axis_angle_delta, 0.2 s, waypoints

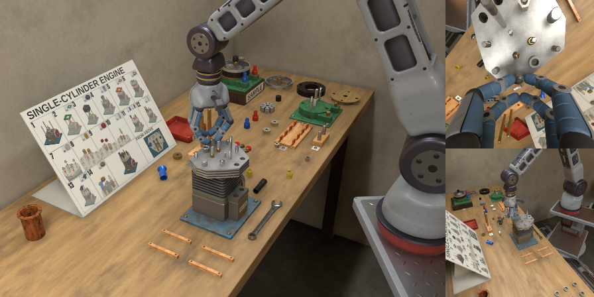R 733 -256 187, 0 0 -100, 96 29 0, 12, tips 18 -14 143, 18 14 145, -18 6 143, -18 -8 143. Base. Camera 752 756 761, -4 -85 -52, -100 5 0

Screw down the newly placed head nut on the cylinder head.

position: 0.8 0.4 0.0; rotation: 0.06 -0.06 1.00 29.1; gripper: 0.0; thumb: 0.0 0.2 -0.1; index: 0.0 -0.3 -0.1; middle: 0.0 -0.2 -0.1; ring: 0.0 0.2 -0.1
